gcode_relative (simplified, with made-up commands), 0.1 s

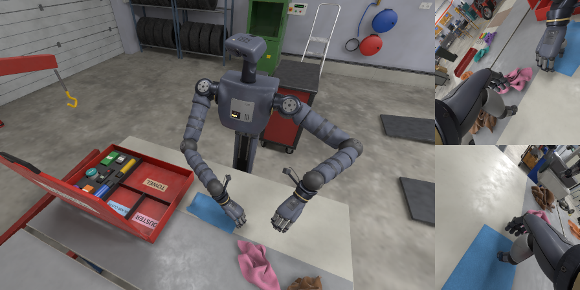R 506 118 35, 0 -2 -100, 10 99 -2, 54, tips 15 12 124, 21 82 126, 4 82 126, -13 82 122, -28 84 109. L 519 316 183, 1 0 -100, -87 50 -1, 50, tips 15 -15 125, 21 -79 126, 4 -79 126, -13 -80 122, -28 -82 110. Base. Camera 1011 228 982, -69 -28 -67, -38 92 1

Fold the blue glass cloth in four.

T1 G91 G1 X0.1 Y0.3 Z-2.1 A0.0 B0.0 C0.0 S54.6
T2 G91 G1 X0.0 Y0.0 Z0.0 A0.0 B0.0 C0.0 S50.0
